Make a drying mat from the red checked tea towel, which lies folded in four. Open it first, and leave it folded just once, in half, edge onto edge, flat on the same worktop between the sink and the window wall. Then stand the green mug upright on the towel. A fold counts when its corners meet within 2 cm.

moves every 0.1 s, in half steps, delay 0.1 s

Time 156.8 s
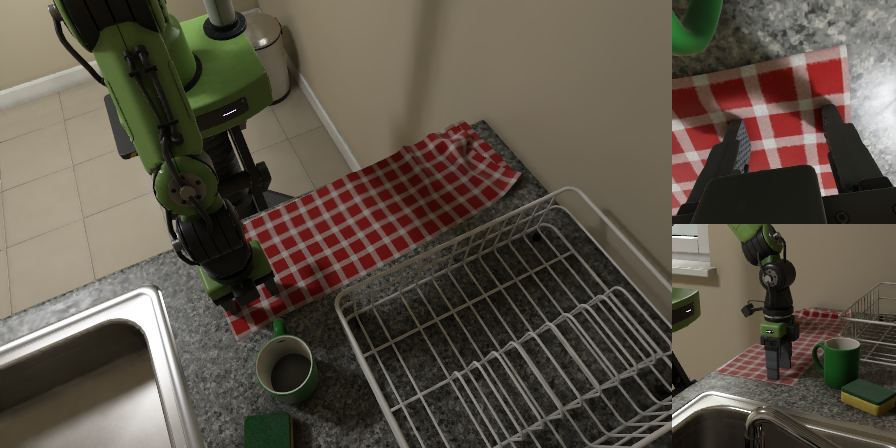C561 R454673309499600500411499454060e439564348

R461502475501508497500
R458502473499508498500
R463504476500506500500
R469504482500504500500
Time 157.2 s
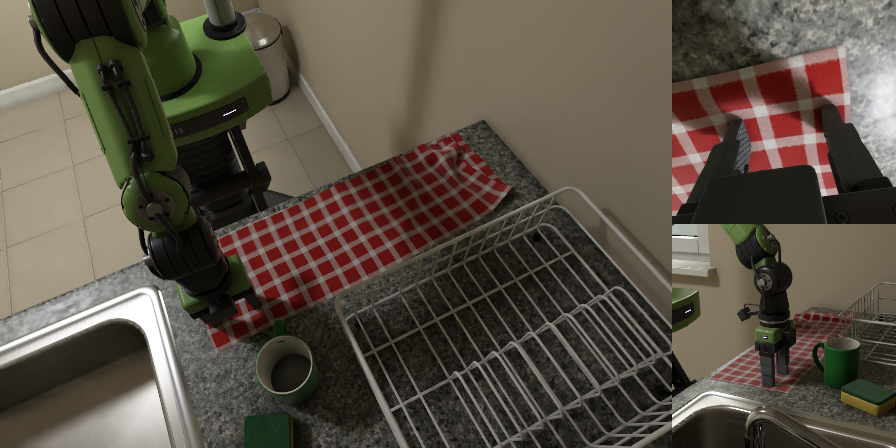C561 R447673304500600500409500459060e435566345

R480502489500504500500
R488502495
hold
hold
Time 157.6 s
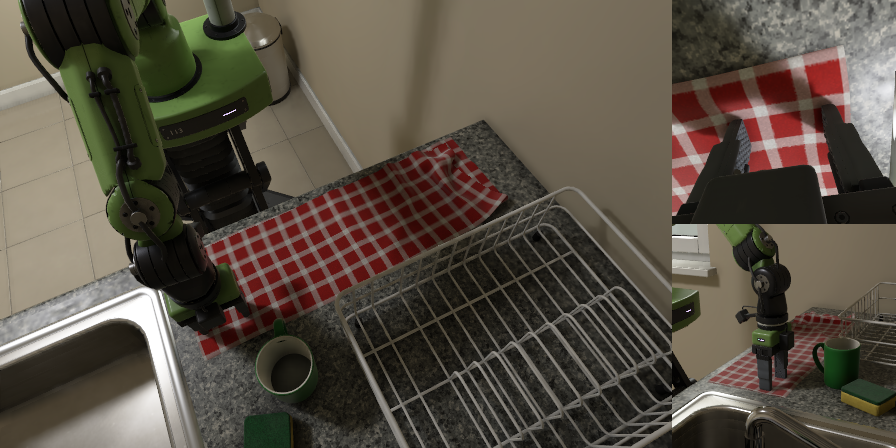C561 R445673302500600500408499461060e433566344

hold
R496502499
R493502498501504497500
R491502497499506498500
R491502497500508500500
R493502498500508500500
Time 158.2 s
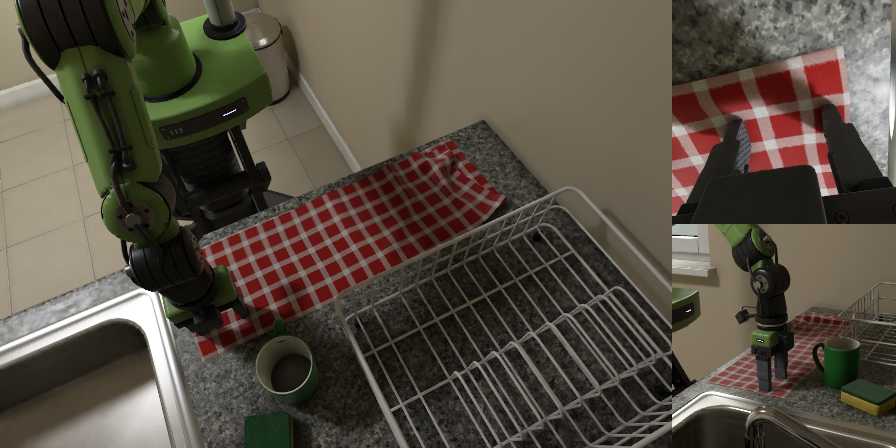C561 R444673301500600499407500463060e432566344

R493504498502506499500
R493504498502504499500
hold
hold
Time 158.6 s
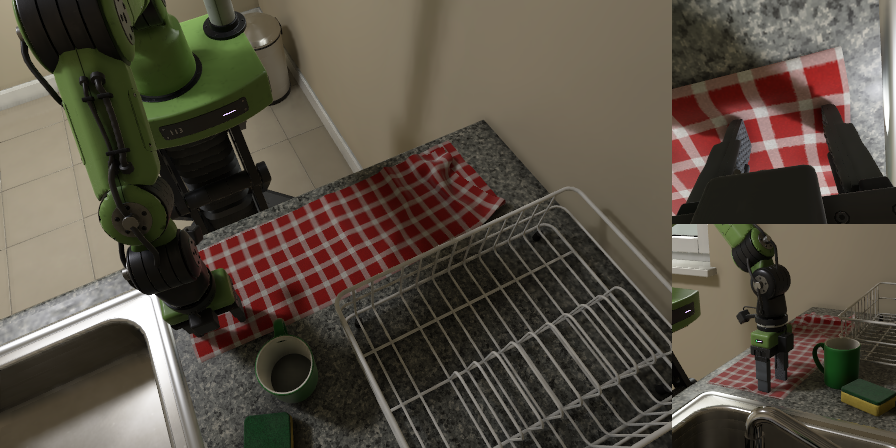C561 R443673300500600500406500467060e432567344

hold
R496478501
R499450504499500498497
R516430518499496498500
R537426539500490500500
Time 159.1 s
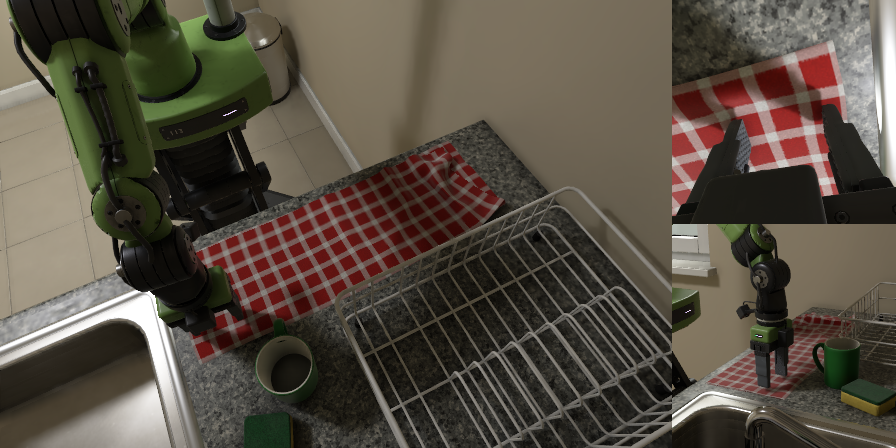C561 R443668300500600500406500467060e431563345

R558446557500484500500
R574474569500480500497
R581488573501478502500
R580490576501478502500
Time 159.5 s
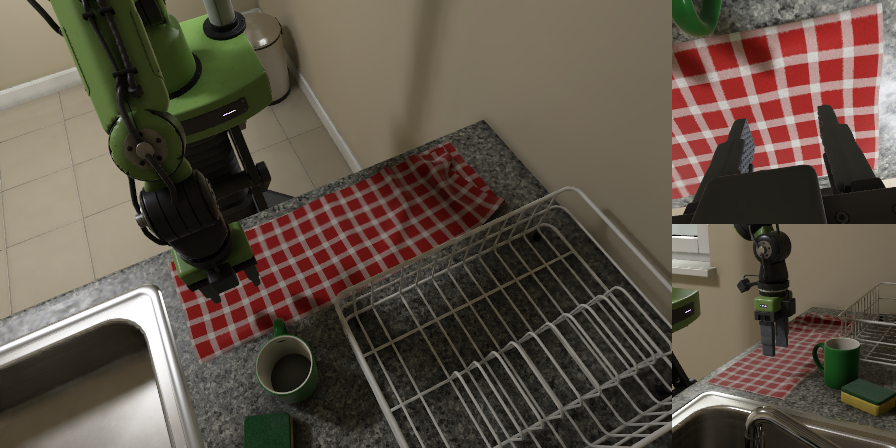C561 R457657314500600500411500455054e439552357

R580488576502478499500
R578488576502480499495
R578488574500480500500
R579490574500478500500
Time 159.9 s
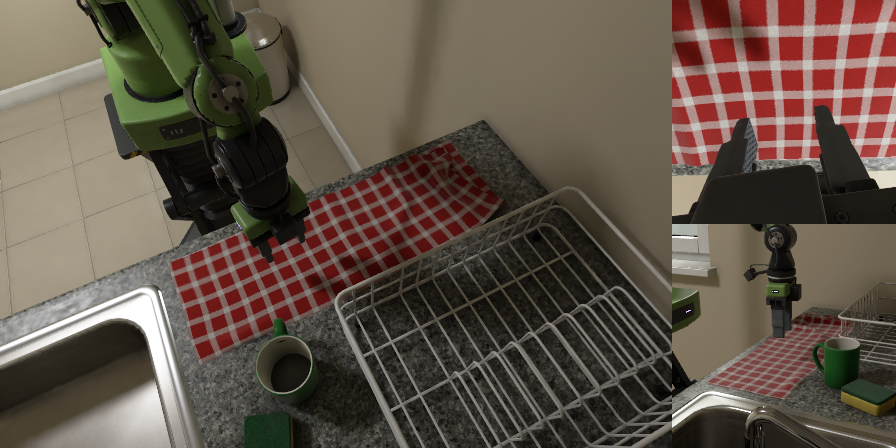C561 R475655330500600500419500441049e448548366

R581492573500478500500
R581494573499478498495
R579496574499478498500
R579498574499476498496
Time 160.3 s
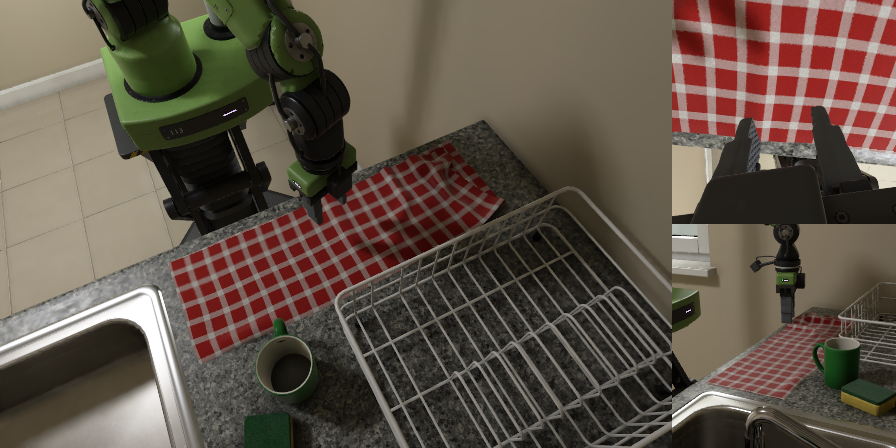C561 R491654344500600500429500430044e455548372

R581502573499476496500
R581504571499476496497
R581506571499476496500
R581508571499476496497
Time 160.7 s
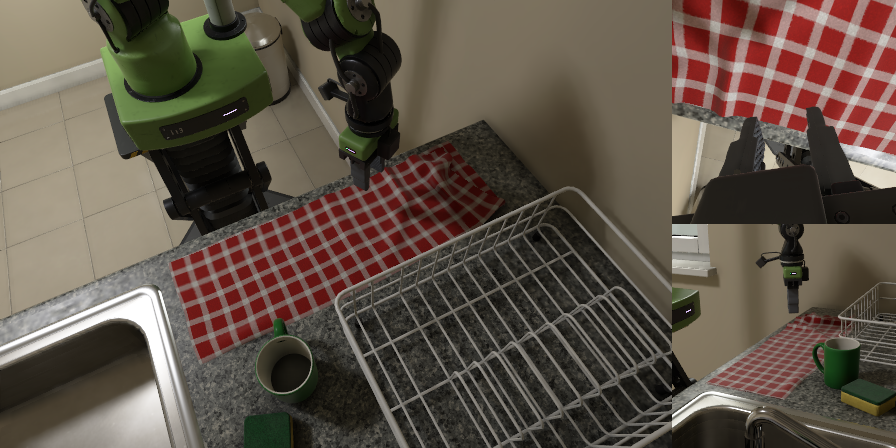C561 R509655360502600499442500418037e464552380

R583510571499476496500
R581510571497476497500
R578508568496476495500
R572508563498478494497
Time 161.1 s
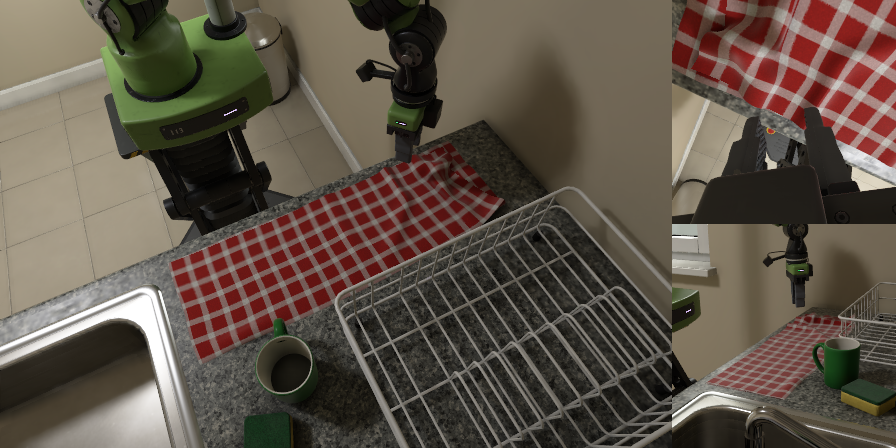C561 R527658375504600498458500409034e474559389

R552506547499484496500
R532502528499490498500
R514498512499496498500
hold
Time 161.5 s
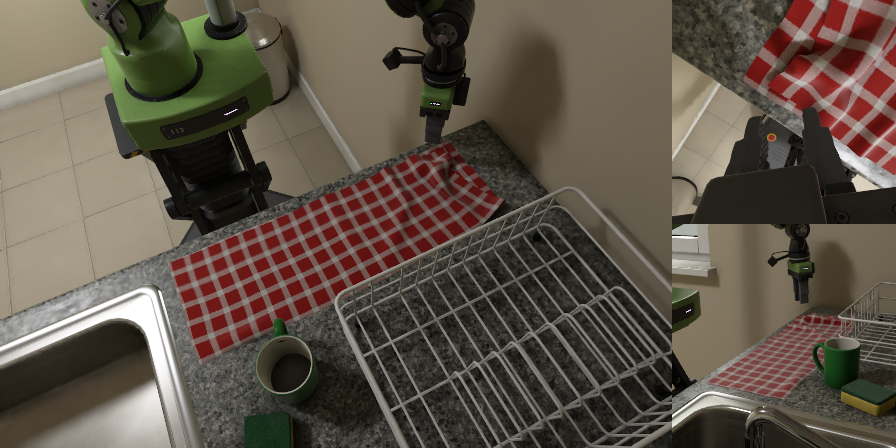C561 R540660386506600498470500404031e481567396

hold
hold
R504512486500500500497
R511528474501500502496
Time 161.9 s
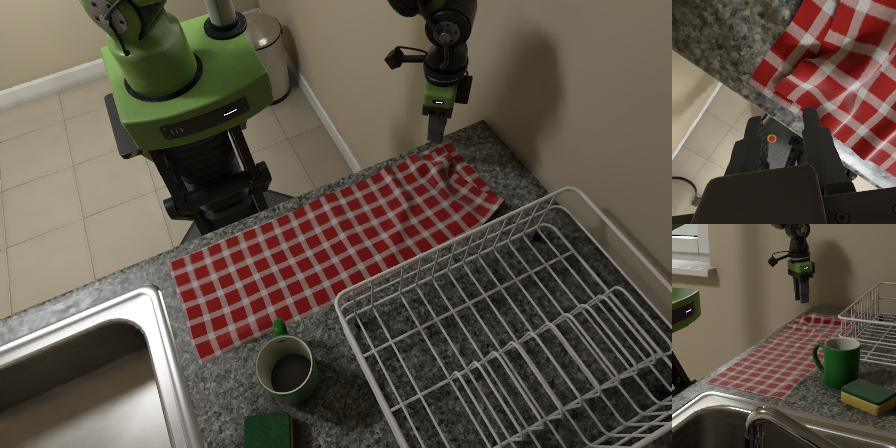C561 R541660386507600498470500404031e482569396

R511540474
R507542483
R501536491500500500500
R499526498
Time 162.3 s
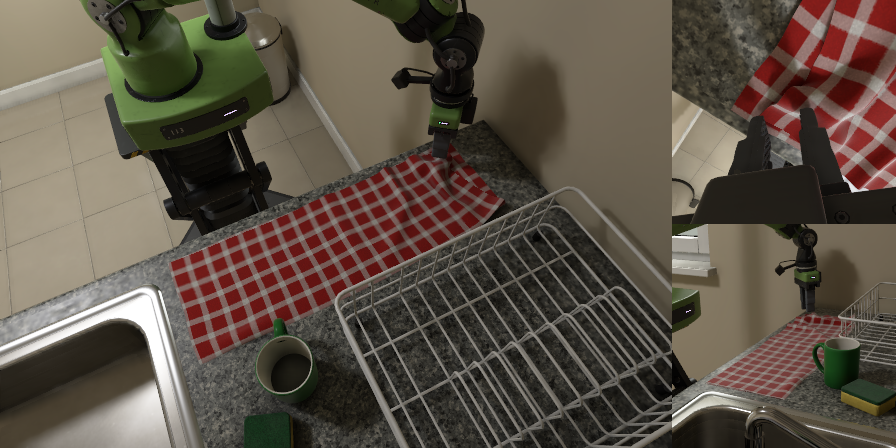C561 R543668381505600499470500405027e484576394

R498514501
hold
hold
hold
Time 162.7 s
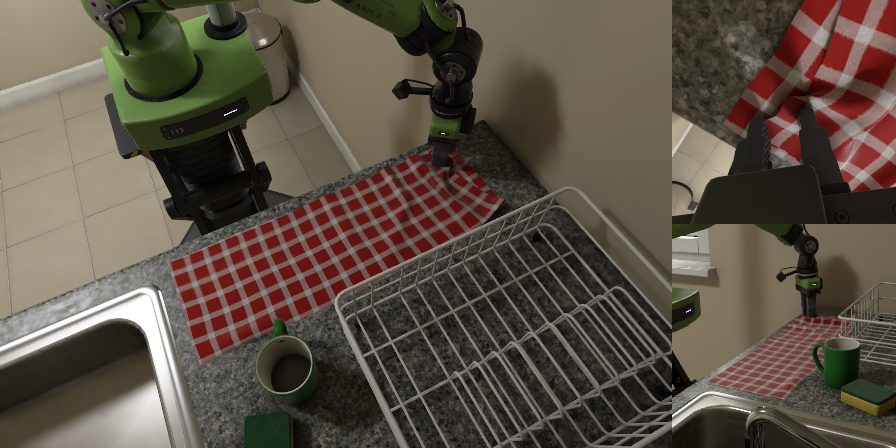C561 R543672381505600499470500405027e485580394

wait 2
R496500501
R496504501
R498506501
R498506501
R496508501
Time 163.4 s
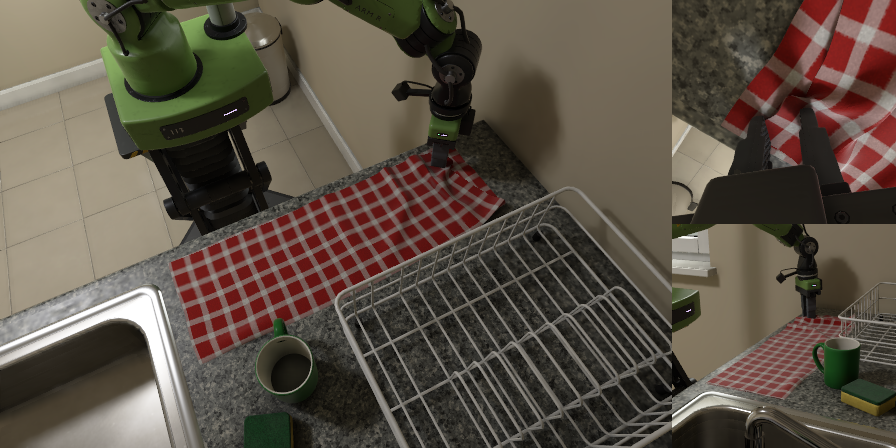C561 R543673381505600499470500405027e485581393

R496496501
hold
hold
hold
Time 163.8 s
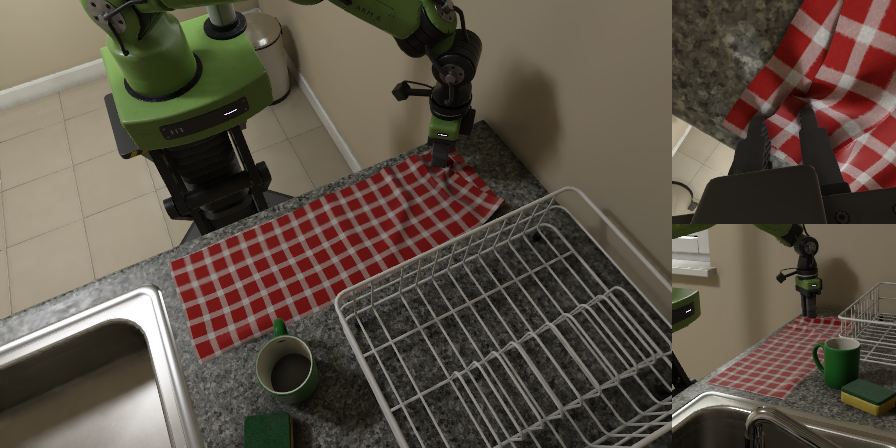C561 R543673381505600499470500405027e485581393

hold
R498498501
R498498501500500500490
R496500501500500500490
R496502501500500500490
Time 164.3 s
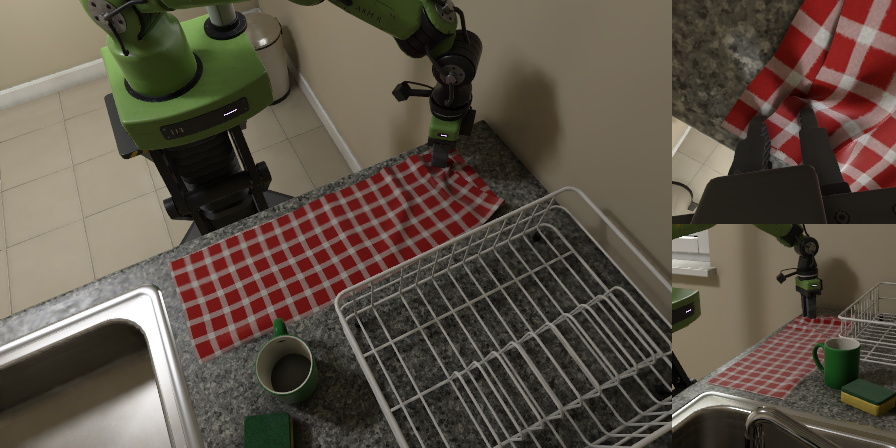C561 R543673381505600499470500405027e485581393

R496504501
hold
hold
R496502501500500500494
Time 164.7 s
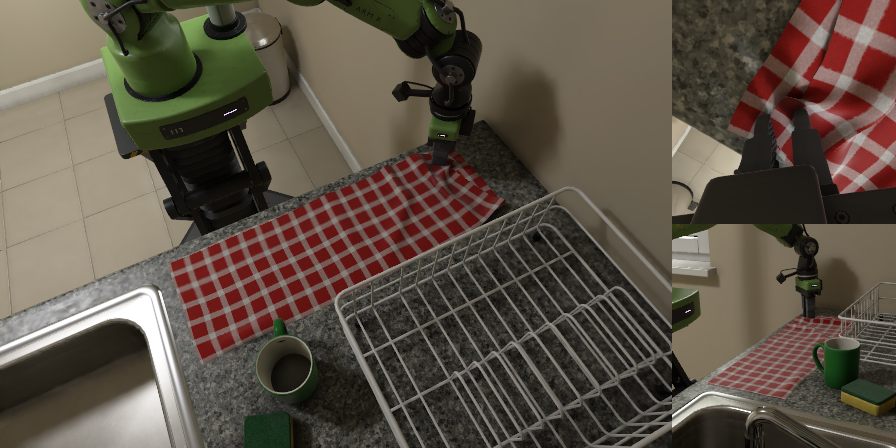C561 R543673381505600499470500405017e485581393

hold
hold
hold
R496502501499500498494
R496502501500500500494
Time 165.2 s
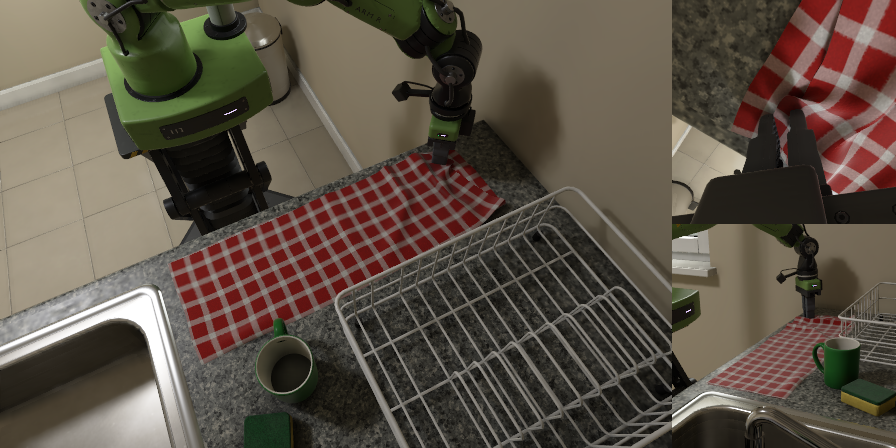C561 R543673381505600499470500405005e485581393

hold
hold
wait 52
R498494501
R503486503
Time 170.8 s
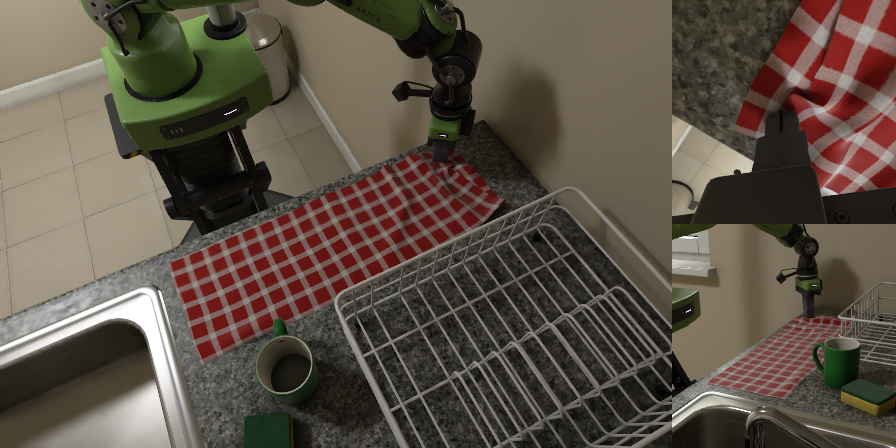C561 R543673381505600499470501405001e485581393

R511484507
R516490512
R514496512
R512498511
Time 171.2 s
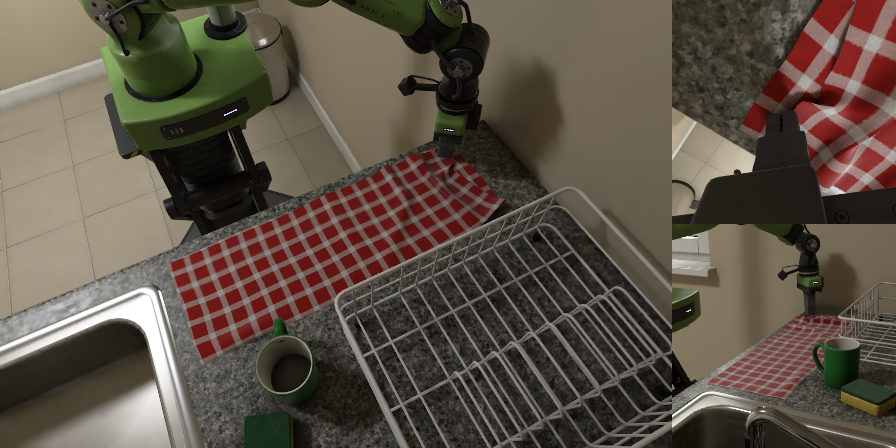C561 R546671382505600499470500404000e486582395

hold
R499496504
R499496503499500498500
R496496501
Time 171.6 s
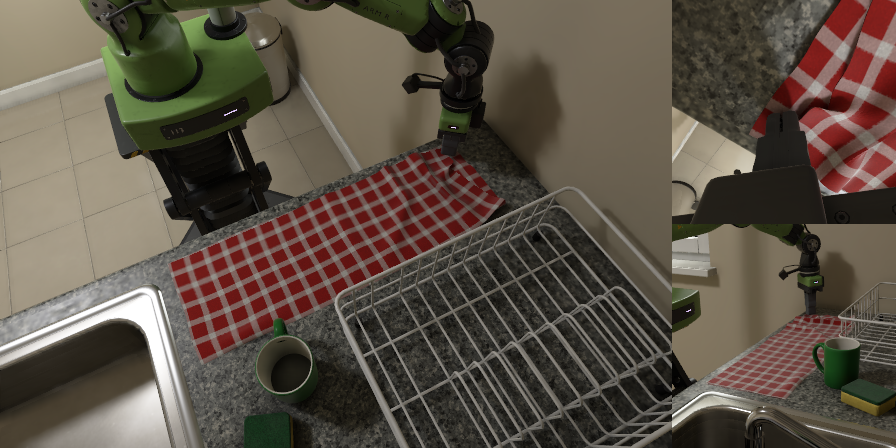C561 R548671383505600499470500405000e487584396

R496496501
hold
R496496501500502500507
R496490501500508500500
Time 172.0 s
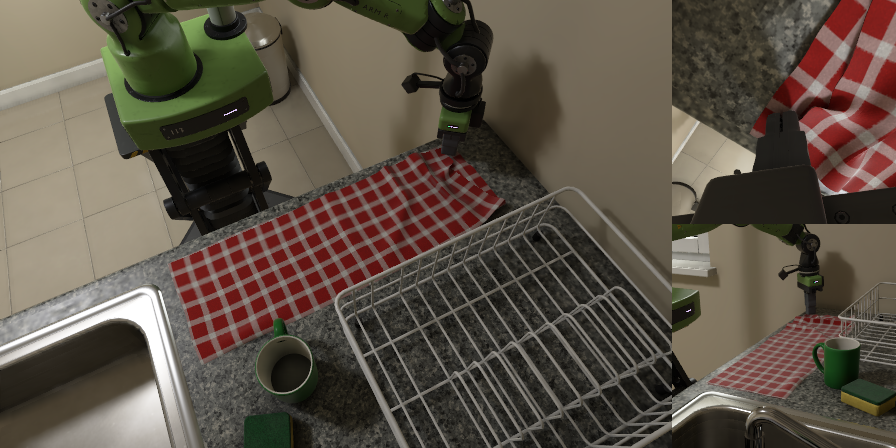C561 R548671383505600499470500405000e487584396

R496482499500516500512
R493476498500526500500
R491474499500534500505
R493476498500536500500
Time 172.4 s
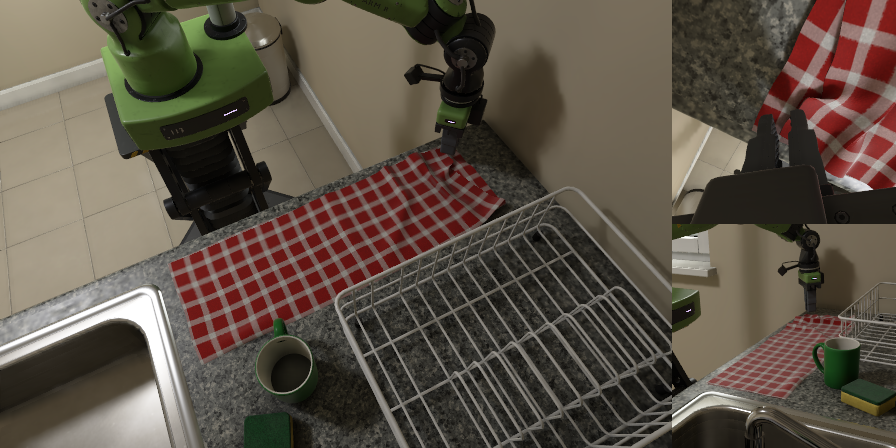C561 R547668383505600498456500410017e486582396

R492484496498536501505
R492488496498534501500
R492490496500534500504
R492492494500536500500
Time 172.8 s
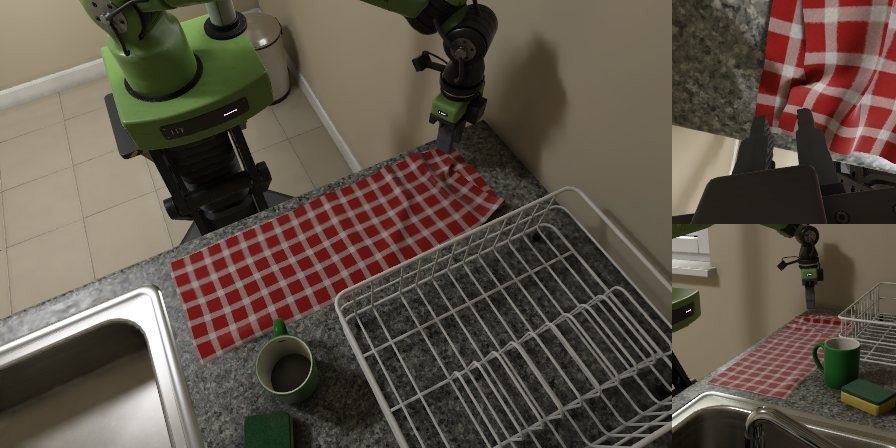C561 R546665382504600496434500425027e486580396

R492492494500536500504
R492494496500532500500
R492494496500528500500
R493494498500522500500
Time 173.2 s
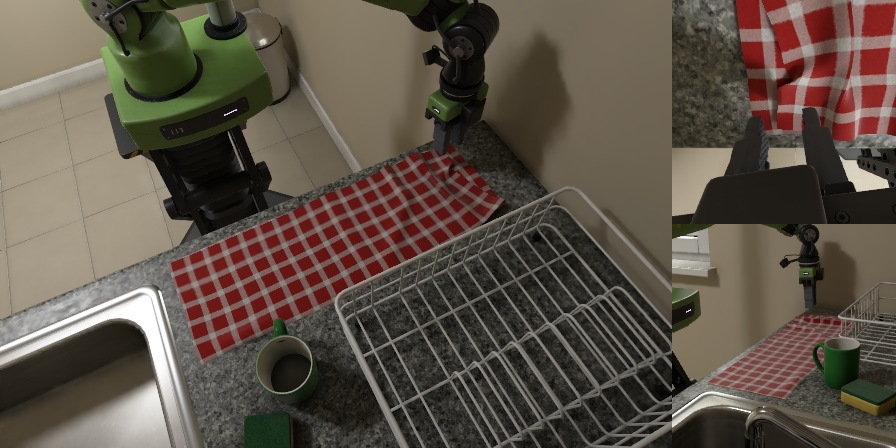C561 R545664381502600496415500447031e486580396

R496494499499514498500
hold
hold
R496500501
R497510503502502499500
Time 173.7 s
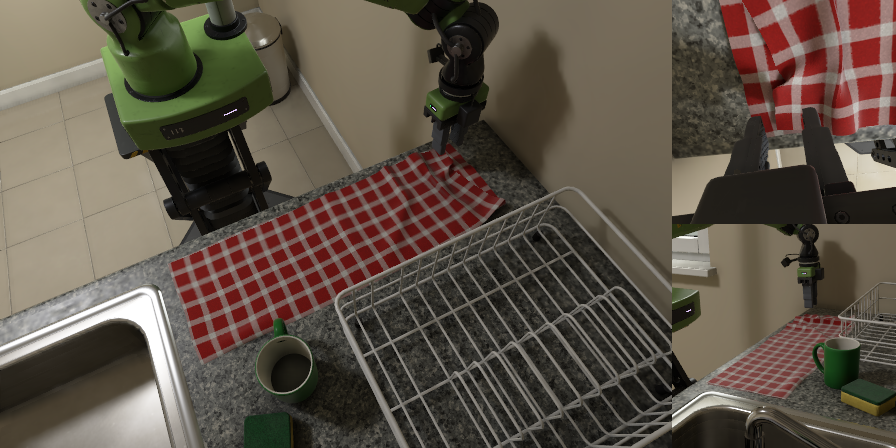C561 R545663380503600495412500452031e486579395

R495520506506504498500
R495528506508504498500
R495534506508506500500
R495528506
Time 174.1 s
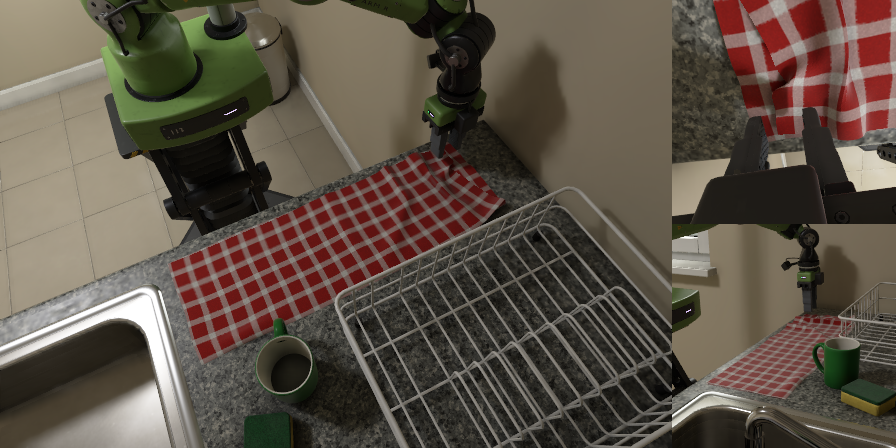C561 R545669381503600499411503455031e486583393

R497518505504502499500
R497506503
hold
hold
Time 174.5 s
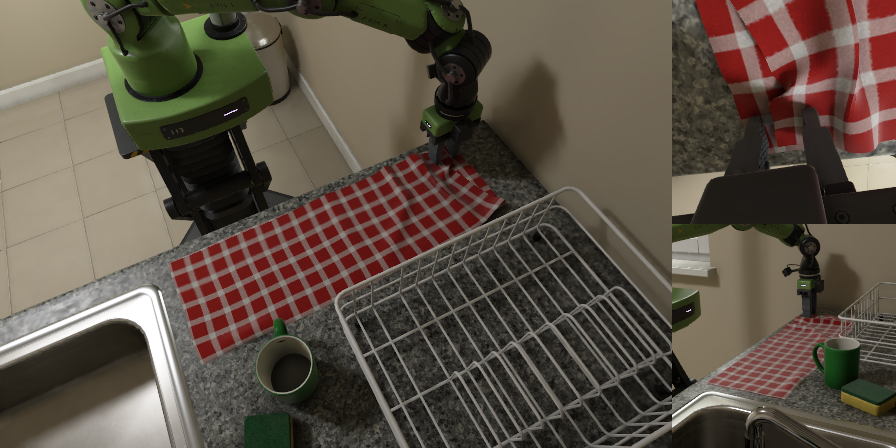C561 R545673382504600502410504456030e486585392

hold
hold
R498502501
R496506501
R496508501
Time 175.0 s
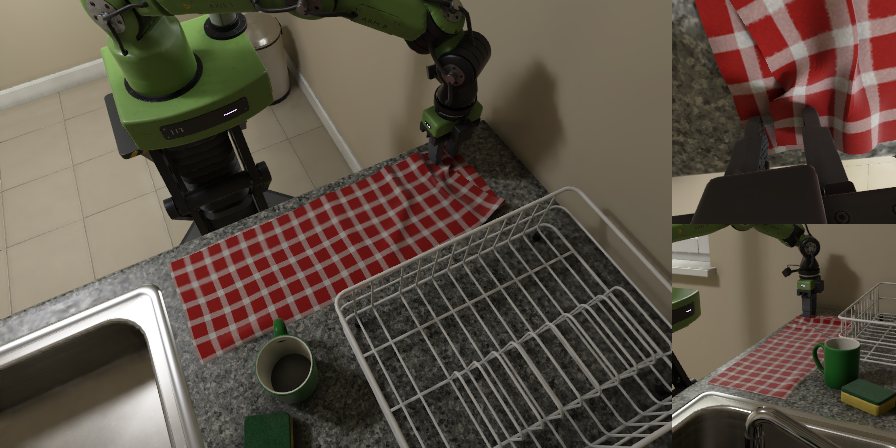C561 R545673382504600502410504456031e486585392

R498498501
hold
hold
hold
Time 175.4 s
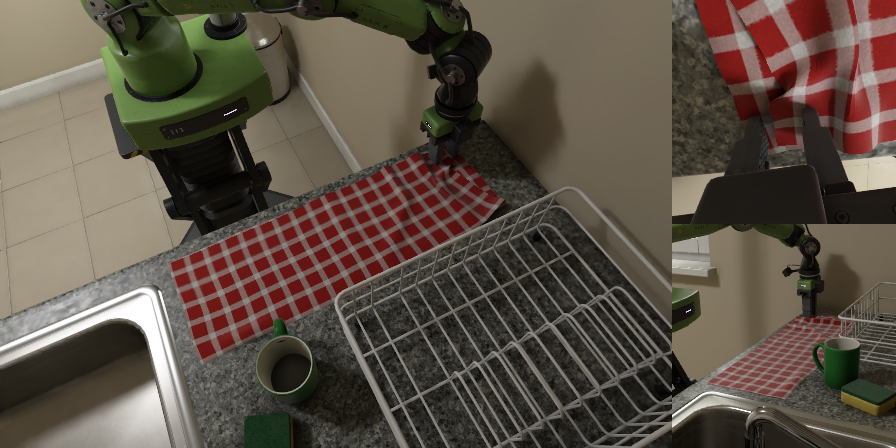C561 R545673382503600502410504456031e486586392

R496498501
hold
R494498500500500500492
R491498499
R489500497499502498484
R489498497
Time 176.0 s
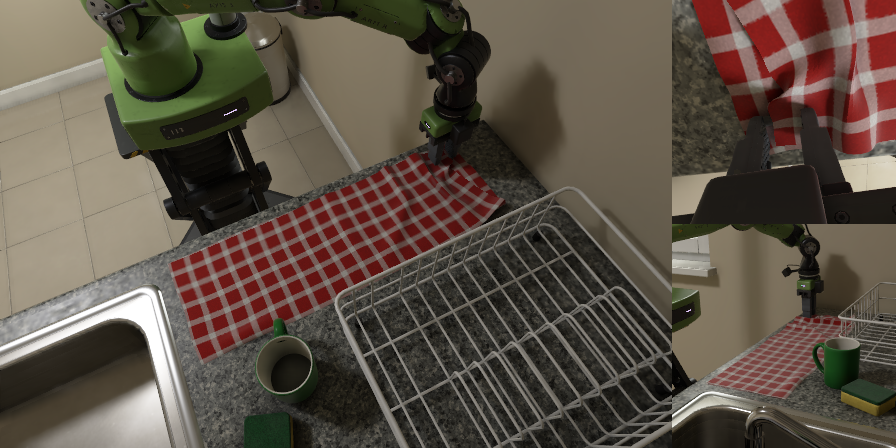C561 R544673382503600502410504456023e486585392

R489498497500500500492
R491500499500500500493
R491500499500500500495
R491498499
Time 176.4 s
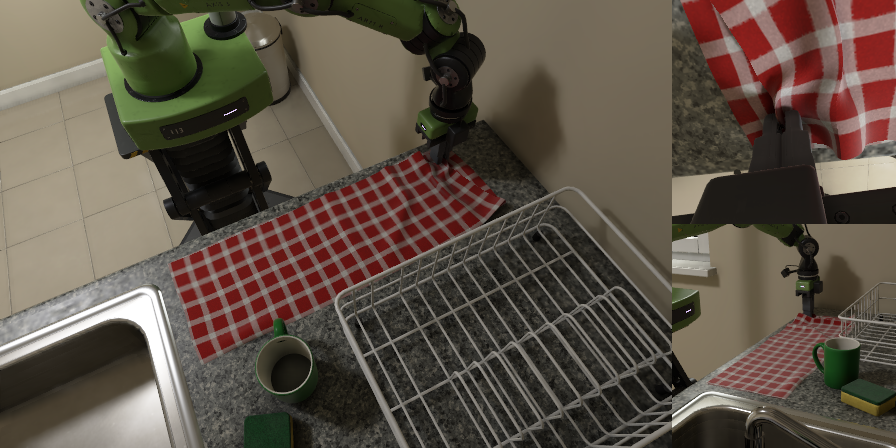C561 R543673381504600502410504457005e485583390

R493498498
R494498500
hold
hold
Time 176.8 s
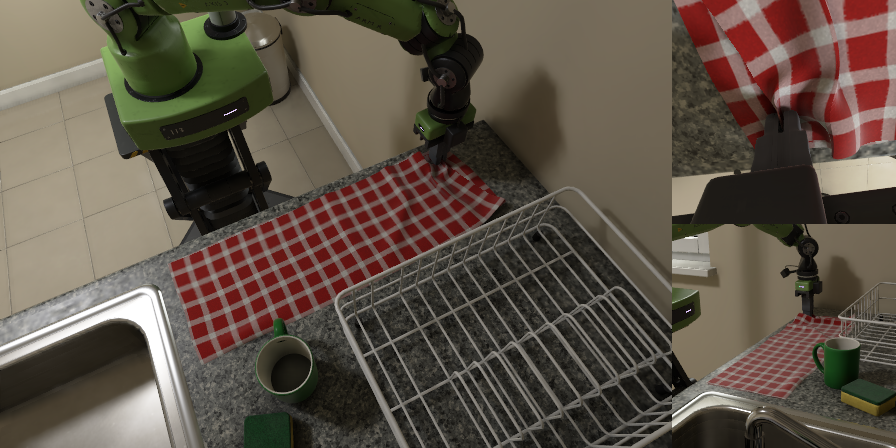C561 R542673380504600502410504457002e485582389

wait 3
R499486504
R504478511
R508482520
R514492525
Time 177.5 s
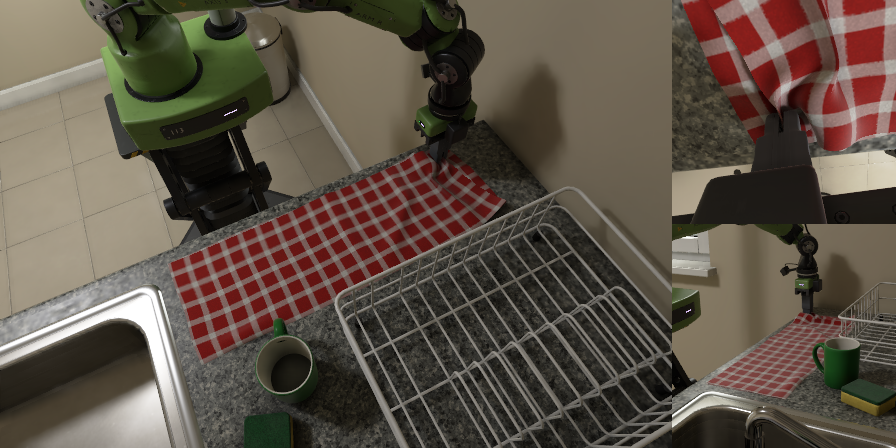C561 R543671382504600502410504457002e485581391

R517496526
R513498521
R506498513
hold
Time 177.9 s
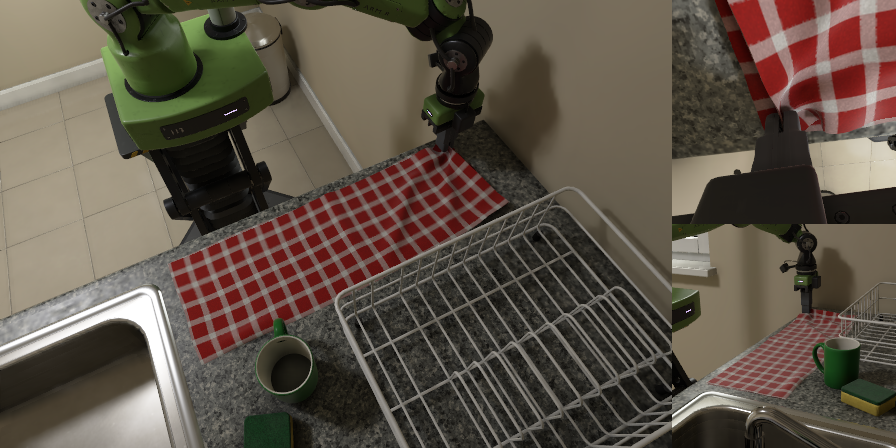C561 R546670387504600502410504457002e487584395

hold
hold
R499498503500508500500
R499498504500518500500
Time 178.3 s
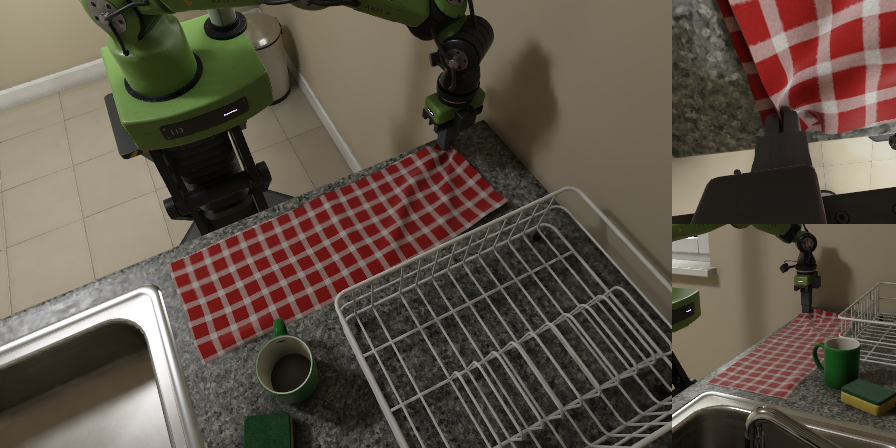C561 R546670387504600502410504458002e487584395

R499500504501526502500
R501500504499532503500
R501500504499536503500
R499500504499538503500
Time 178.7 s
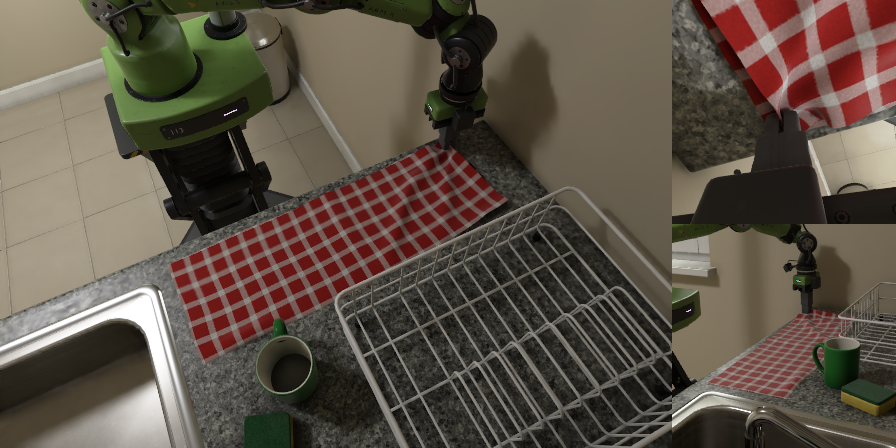C561 R547671388502600501402502481002e488588398

R499500504499534504500
R499500503499528503500
R499504504498520501500
R499506504500510500500
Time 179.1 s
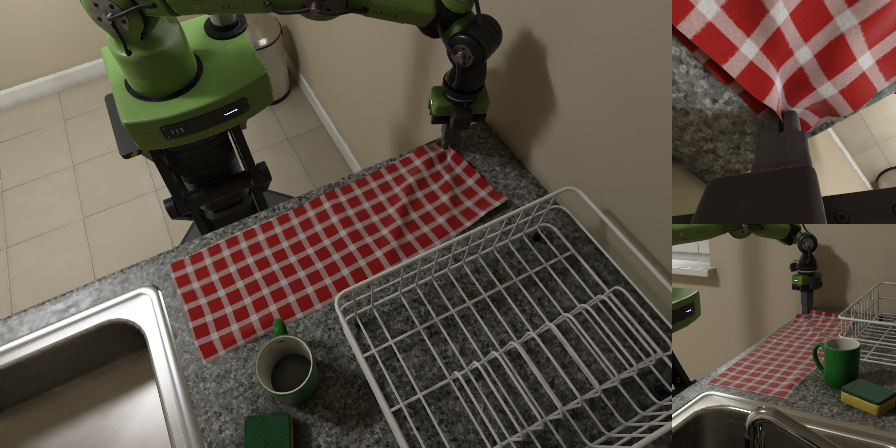C561 R548672388500600500400500502002e489592401

R499504503500504500500
hold
hold
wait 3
R494496500
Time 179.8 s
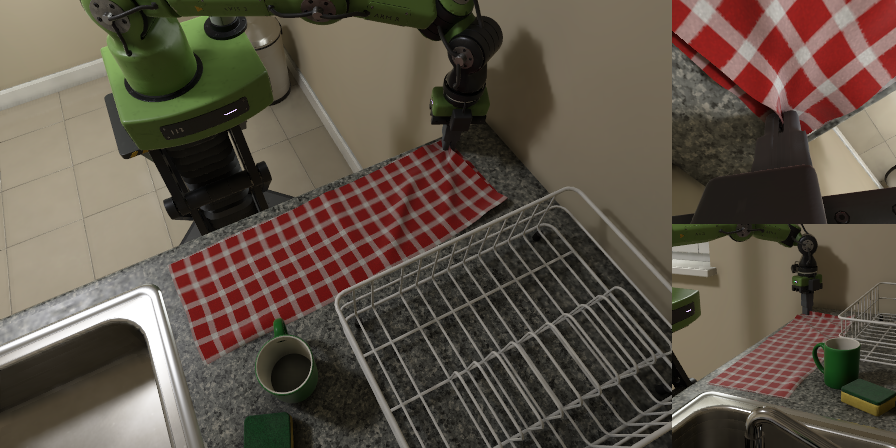C561 R548673388500600500400500504002e489594401

hold
hold
hold
R496498501500500500522
hold
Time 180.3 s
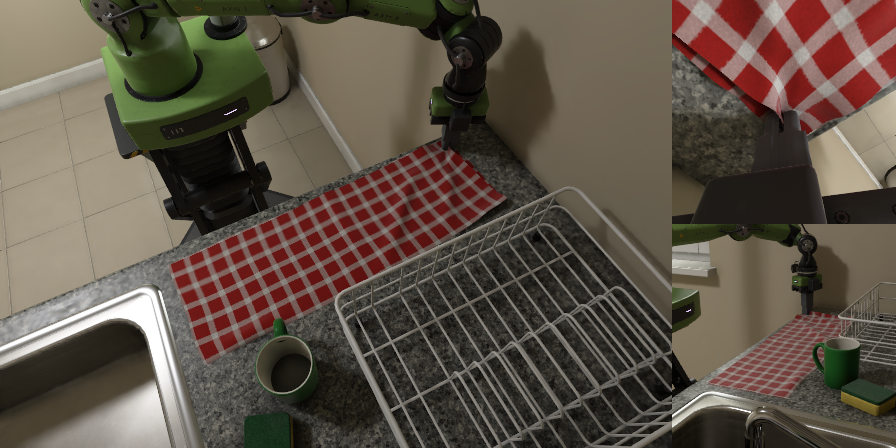C561 R548673388500600500400500504002e489594401

hold
R496496501
hold
hold
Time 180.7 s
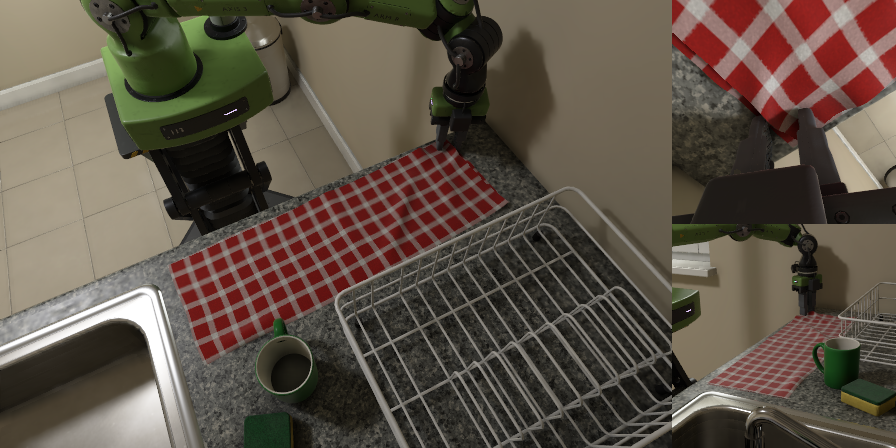C561 R548673388500600500400500504024e489594401

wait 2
R496474501
R494452500500498500504
R491446497500490500500
R487450492500480500510
R482460489500470500500
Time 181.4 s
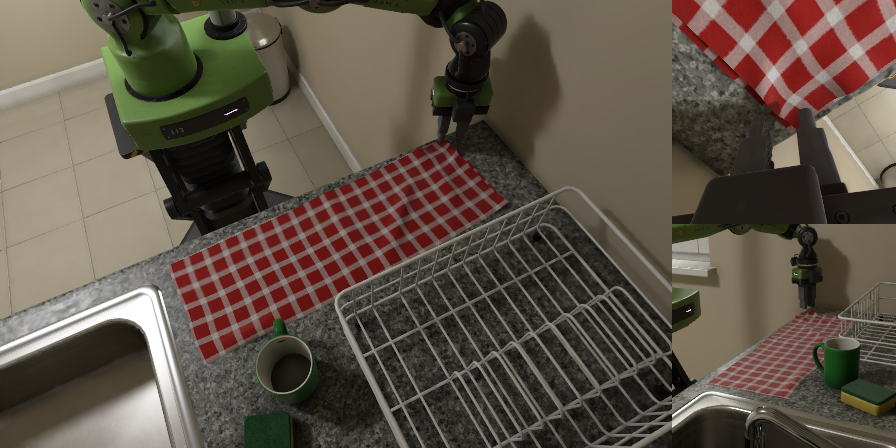C561 R548665388500600500400500501025e488588401

R481470487500466500505
R481476487500468500500
R484478488500472500500
R487482492500478500500
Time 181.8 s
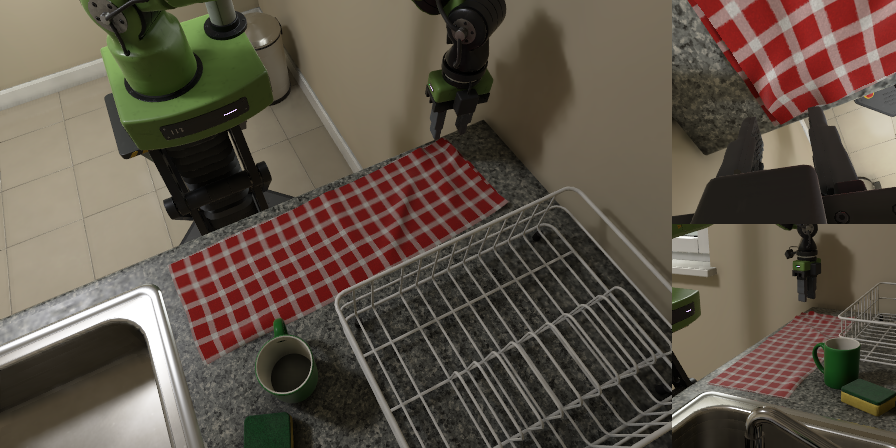C561 R544658385500600500403500475039e485577396

R490488495500486500500
hold
hold
hold
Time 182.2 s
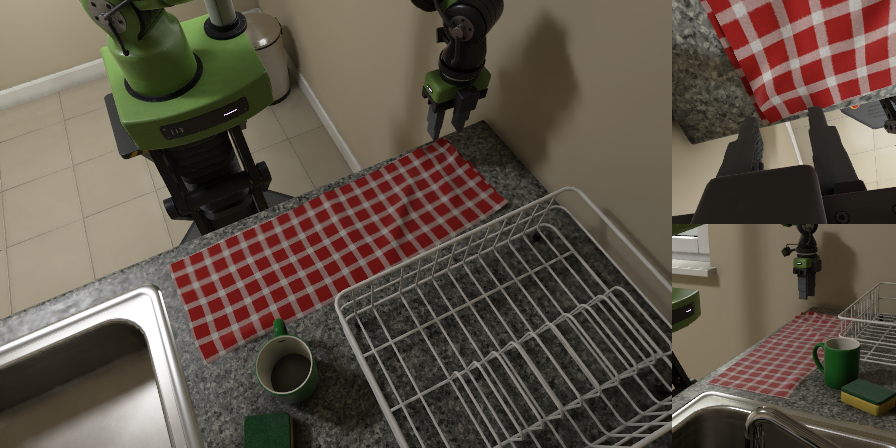C561 R543656383500600500406500466039e484575396

R475490487498498501506
R452482467496498499514
R431472448494498495500
R416468440494496495523
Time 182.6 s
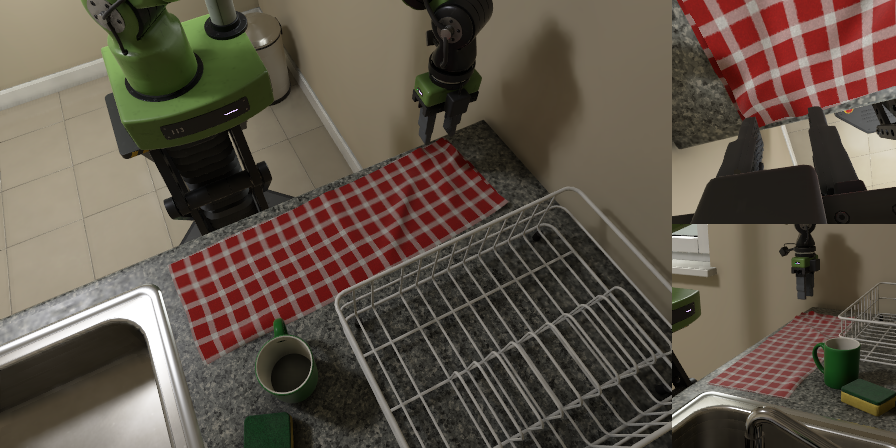C561 R535654377501600497406500465053e478565389

R411466436493496498500
R411466436491498499508
R413466437493496498500
R411468436493496498508
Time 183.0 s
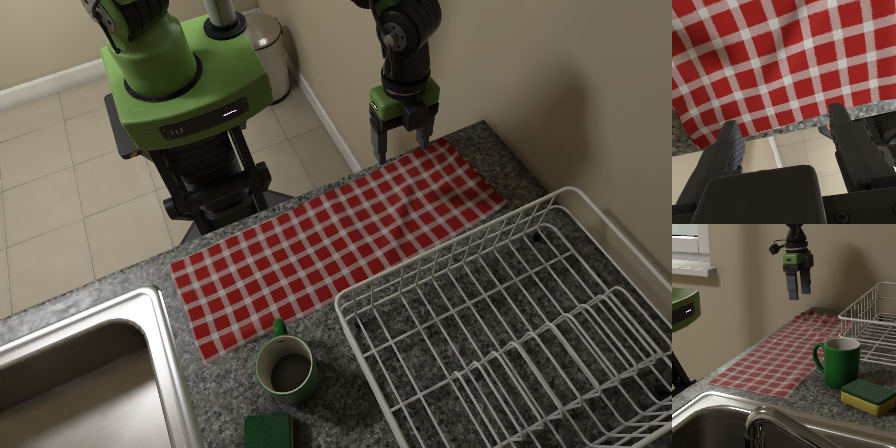C561 R516647362504600491407501462070e463550380

R410468434493496498500
R413466435491498499509
R414468432491498497500
R417472427492496496507
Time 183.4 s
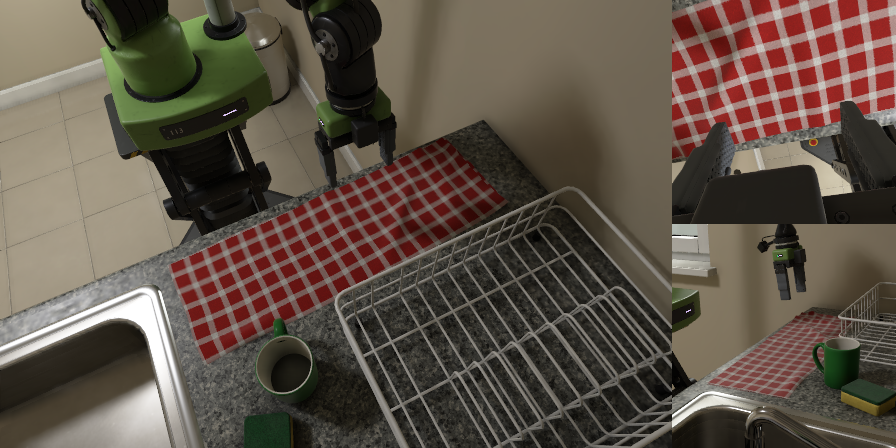C561 R498640348507599485408500460087e449540377

R424476419493496498500
R432482410493498498500
R444488407
R450494400
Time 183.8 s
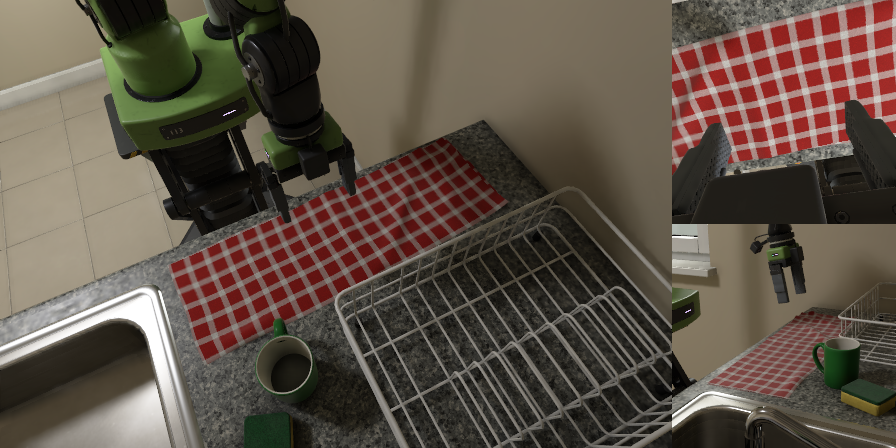C561 R483637328509598481409500458094e440538372

R461500395
R469504394
R473506393
R475506393
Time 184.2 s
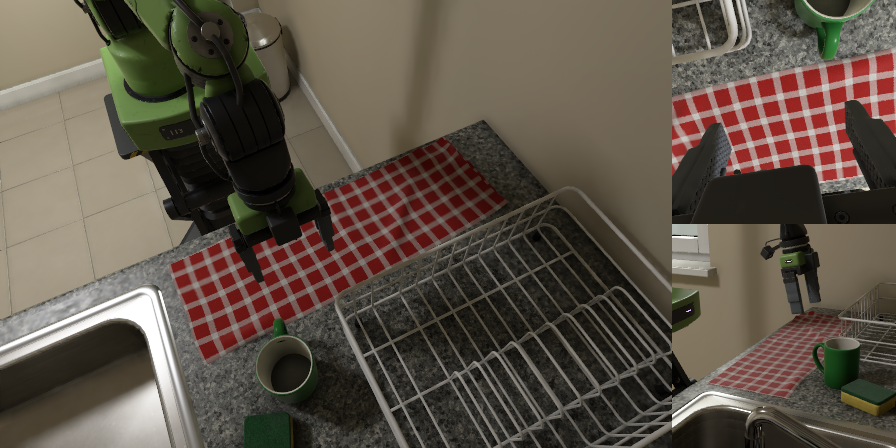C561 R477638308509598482409500458094e438544364

R476506396
R479506406
R482504430
R489502457
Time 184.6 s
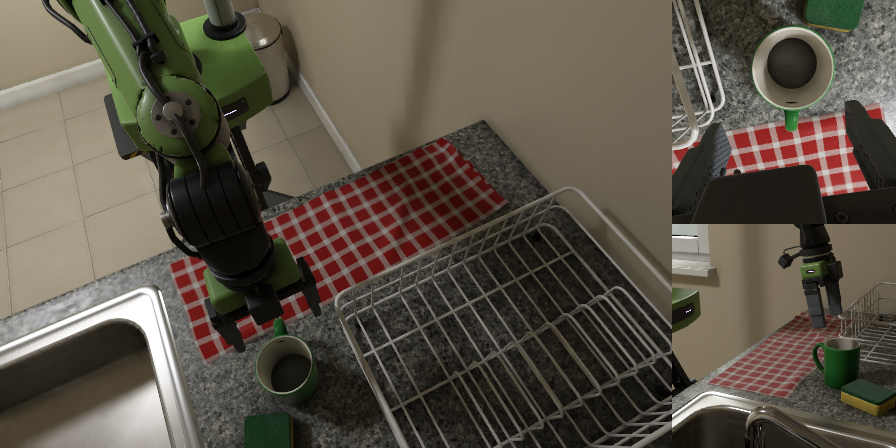C561 R473639286509598482409500458094e439557352

R494498481
hold
hold
hold
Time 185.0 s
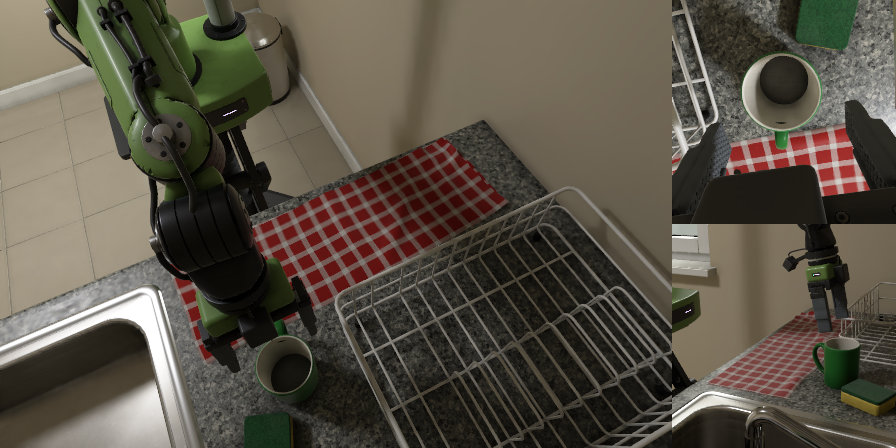C561 R472640282509598481409500458094e439562349

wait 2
R499498503
hold
R499498503
hold
R498498501
hold
R499508498
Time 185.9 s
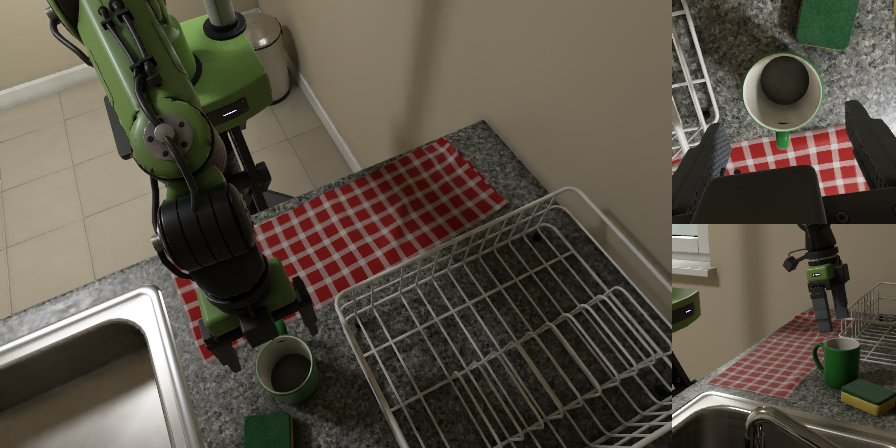C561 R472640282509598481409500458094e439562349

R502526493
R505550488
R506570486
R504574486
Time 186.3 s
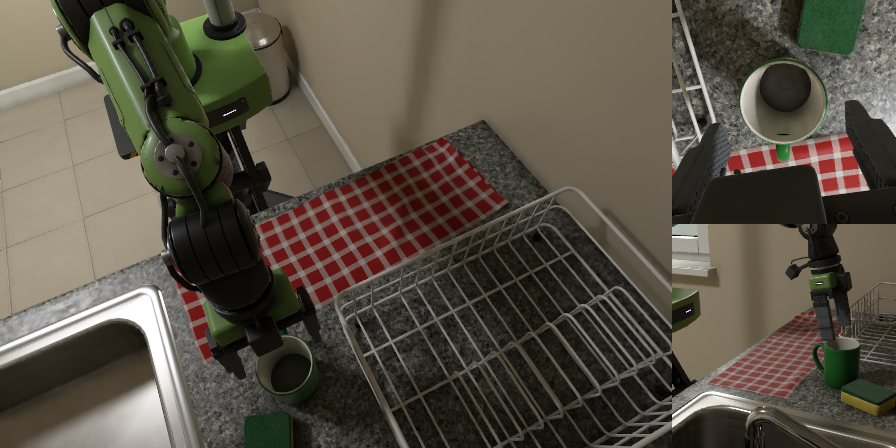C561 R473648280509598481409500458094e441571345

R503562489
R502546493
R501532496
R499518498
